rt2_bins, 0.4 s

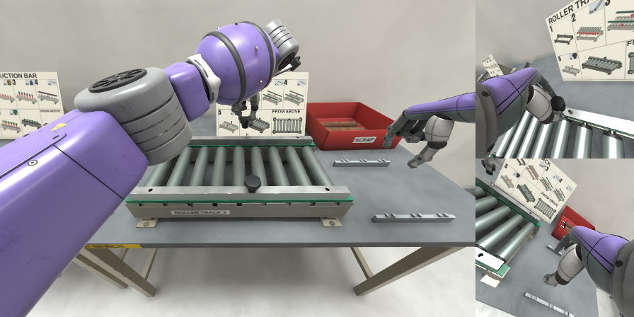R 482 -357 1003, 0 0 -100, 100 0 0, 36, tips 15 12 124, 15 82 126, 7 44 74, -10 41 66. L 684 -23 987, 0 0 -100, -77 -64 0, 21, tips 15 -21 124, 15 -69 125, 6 -45 63, -10 -43 56. Base. Head 0 39. Camera 201 0 1209, 78 0 -63, 0 -100 0

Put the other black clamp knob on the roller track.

0 128 128 128 128 128 128 159 128 128 128 128 128 128 128 128 128 128 128 128 129 123 116 127 128 129 241 130 128 128 128 128 128 128 128 128 128 128 128 128 128 128 128 128
